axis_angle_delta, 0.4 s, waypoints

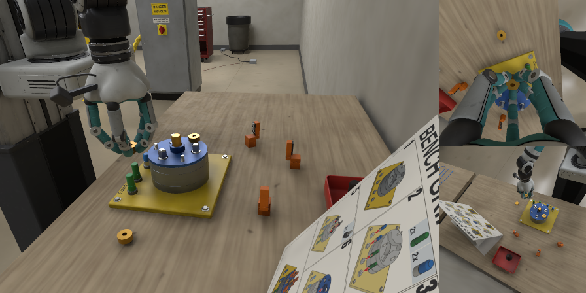R 364 -257 154, 0 0 -100, -26 97 0, 20, tips 0 -17 147, 16 -5 146, 10 15 147, -11 16 147, -17 -5 147. Base. Camera 626 -697 392, -19 87 -46, 98 20 -4

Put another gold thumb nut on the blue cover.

position: 6.0 6.2 -0.7; rotation: 0.05 -0.02 1.00 11.8; gripper: 0.5; thumb: 0.0 1.7 -0.9; index: -1.7 0.7 -1.1; middle: -1.3 -2.0 -1.4; ring: 1.2 -2.2 -1.5; little: 2.2 0.7 -1.4
